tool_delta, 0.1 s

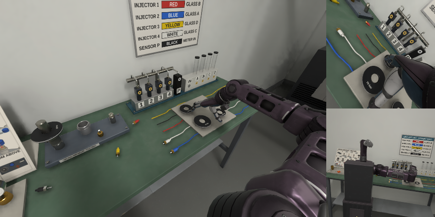R 202 439 482, 6 100 -5, -76 8 65, 81, tips 12 -30 90, 18 109 91, 4 109 91, -10 110 88, -26 105 70. Base. Head -39 39. Camera 506, 0 63 78, 100 0 0

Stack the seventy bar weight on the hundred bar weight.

R498502521t500500500i500500500m500500500r500500500l500500500 B500500500
